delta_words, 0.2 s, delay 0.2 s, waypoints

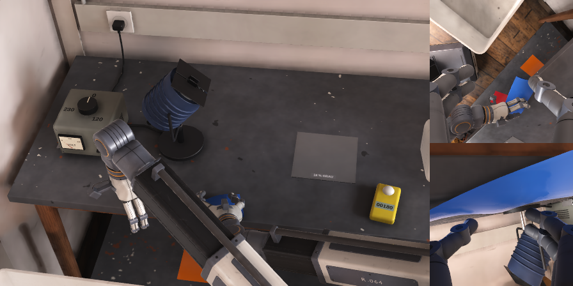R -75 1424 1140, -19 41 89, -98 -14 -14, 61, tips 0 -40 145, 12 38 146, -12 39 146. L -261 1211 935, 0 100 0, -44 0 90, 70, tips 0 45 145, 12 -43 147, -12 -43 147. Camera 1453, -4 73 69, 100 6 0

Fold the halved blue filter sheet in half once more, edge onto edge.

R down 14 away 2 open 1t500500500i500500500m500500500 L near 1 cw 1t500500500i500500500m500500500
